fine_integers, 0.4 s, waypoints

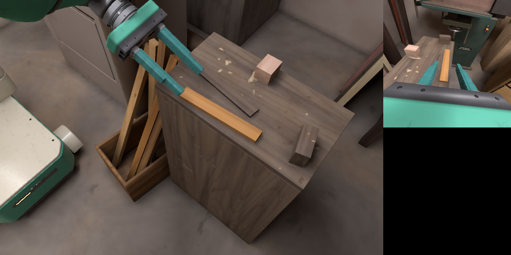R 537 396 743, 89 7 -45, 7 -100 0, 58. Camera 806 92 1248, -32 38 -87, 77 64 0
53671,39632,74271,-26424,-968,-16222,5813

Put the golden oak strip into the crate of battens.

53448,40052,69016,-26001,-909,-16909,5813
